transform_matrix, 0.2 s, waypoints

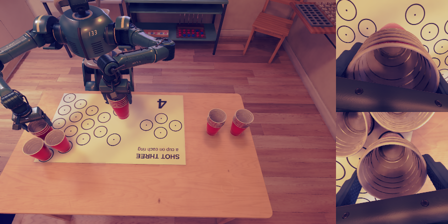R 521 -199 143, 0 0 -100, 34 -94 0, 93. L 473 230 297, 0 0 -100, 1 -100 0, 91. Base. Camera 1020 452 975, -58 0 -81, -1 100 1
right matrix: 0.941 0.338 -0.001 0.521 0.338 -0.941 -0.004 -0.199 -0.002 0.003 -1.000 0.143; gripper: 0.093
left matrix: 1.000 0.012 -0.002 0.473 0.012 -1.000 0.001 0.230 -0.002 -0.001 -1.000 0.297; gripper: 0.091
base: 0.000 0.000 0.000

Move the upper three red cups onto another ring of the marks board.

right matrix: 0.941 0.338 0.001 0.520 0.338 -0.941 -0.003 -0.200 0.000 0.003 -1.000 0.131; gripper: 0.091
left matrix: 1.000 0.012 -0.002 0.473 0.012 -1.000 0.000 0.230 -0.002 0.000 -1.000 0.297; gripper: 0.088
